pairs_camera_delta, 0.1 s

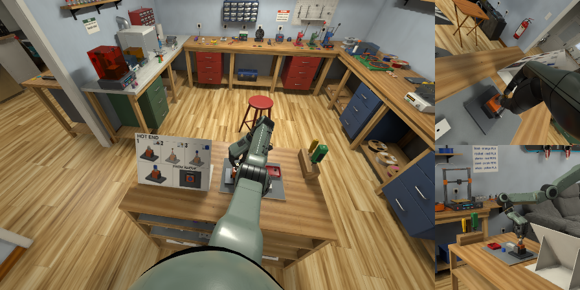R 109 103 921, 0 70 71, -97 19 -18, 1, tips 20 42 148, 22 71 149, 8 53 84, -13 48 75. Base. Camera 865, 0 -70 -71

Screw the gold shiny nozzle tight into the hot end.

position x=+0 y=+0 z=+0 rotation rx=+0.0 ry=+2.1 rz=+2.1 grip=-1 thumb thumb_x=+1 thumb_y=+12 thumb_z=-3 index index_x=+2 index_y=-10 index_z=-3 middle middle_x=+0 middle_y=+0 middle_z=-4 ring ring_x=+0 ring_y=+0 ring_z=-3
